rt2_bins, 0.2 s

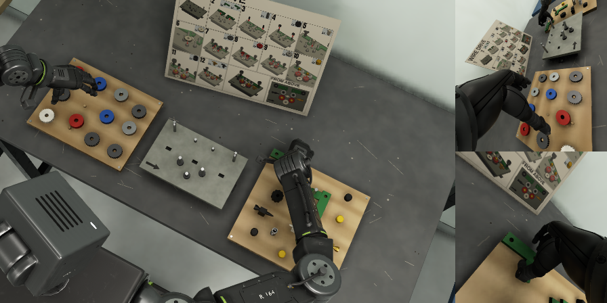R 615 -263 15, -1 0 -100, 100 0 -1, 26, tips 18 10 95, 14 62 91, 5 37 62, -8 34 55, -18 33 50. L 452 281 143, 0 0 -100, -71 71 0, 81, tips 13 10 103, 18 -89 104, 3 -90 105, -11 -90 102, -24 -88 86. Base. Camera 34 -251 1396, 35 10 -93, 46 -89 8

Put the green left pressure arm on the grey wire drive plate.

0 128 128 124 128 128 128 186 124 132 124 128 128 128 128 128 128 128 128 128 128 128 128 128 128 128 128 128 128 0 128 128 128 128 128 128 128 128 128 128 128 128 128 128 128 128 128 128
